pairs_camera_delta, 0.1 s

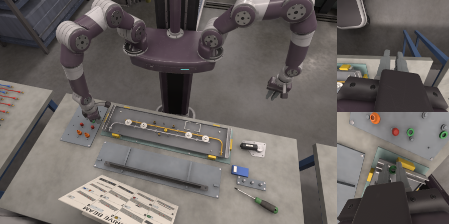R -381 42 1051, 2 49 87, -36 -81 47, 17. L 541 -81 1018, 2 50 87, 92 33 -21, 16. Base. Camera 1015, -2 -50 -87

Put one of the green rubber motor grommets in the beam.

R: position x=+52 y=+10 z=-7 rotation rx=-0.3 ry=-1.5 rz=-3.2 grip=-1 | L: position x=+0 y=+0 z=+0 rotation rx=+0.0 ry=+0.0 rz=+0.0 grip=-1 | base forward=+0 left=+0 turn_left=+0.0
